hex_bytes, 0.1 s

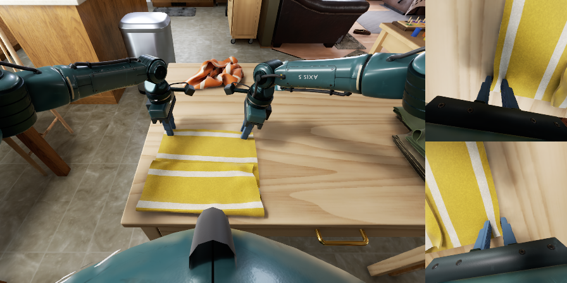R 103 465 460, -17 98 2, 9 0 100, 22. L -136 465 476, 9 100 -1, -7 0 -100, 22. Base. Head 0 48. Camera 1281, 0 74 67, 100 0 0

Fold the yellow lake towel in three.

7FB7F37FE800800800D5780280A800800800800D66800800800800800
